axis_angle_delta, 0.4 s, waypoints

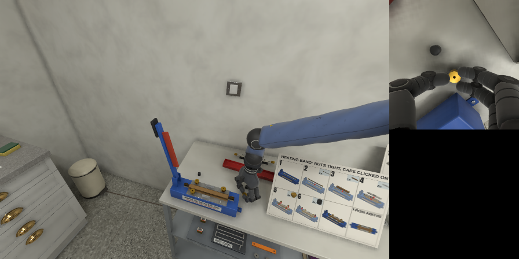R 721 -159 18, 0 0 -100, -83 -56 1, 12, tips 0 -19 159, 15 15 160, -15 15 160. Camera 146 9 767, 83 14 -54, 16 -99 0

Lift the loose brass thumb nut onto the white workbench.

position: 0.0 0.0 -0.1; rotation: 0.30 -0.87 0.39 0.3; gripper: 1.1; thumb: 0.0 -0.1 0.0; index: 0.0 0.1 0.0; middle: 0.0 0.1 0.0
